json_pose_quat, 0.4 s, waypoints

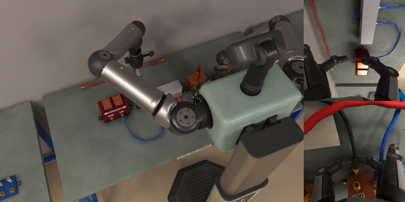R 393 -91 9, 5 15 -99, -1 99 15, 6, tips 0 -12 125, 23 89 140, 0 12 132, -23 78 145. L 549 265 222, 0 3 -100, -100 6 0, 30, tips 0 25 129, 23 -103 129, 0 -23 131, -23 -103 129. Base. Camera -351 479 1372, 52 -16 -84, -36 -93 -4
{"right": {"position": [0.393, -0.091, 0.009], "rotation": [0.027, -0.004, 0.997, 0.078], "gripper": 0.006, "thumb": [0.000, -0.012, 0.125], "index": [0.023, 0.089, 0.140], "middle": [0.000, 0.012, 0.132], "ring": [-0.023, 0.078, 0.145]}, "left": {"position": [0.549, 0.265, 0.222], "rotation": [0.012, -0.685, 0.729, 0.012], "gripper": 0.030, "thumb": [0.000, 0.025, 0.129], "index": [0.023, -0.103, 0.129], "middle": [0.000, -0.023, 0.131], "ring": [-0.023, -0.103, 0.129]}, "base": [0.000, 0.000, 0.000]}

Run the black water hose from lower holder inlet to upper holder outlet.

{"right": {"position": [0.400, -0.094, 0.025], "rotation": [0.015, 0.014, 0.997, 0.075], "gripper": 0.000, "thumb": [0.000, -0.003, 0.121], "middle": [0.000, -0.011, 0.115]}, "left": {"position": [0.549, 0.266, 0.222], "rotation": [0.013, -0.685, 0.728, 0.012], "gripper": 0.029, "middle": [0.000, -0.023, 0.130], "ring": [-0.023, -0.102, 0.129]}}
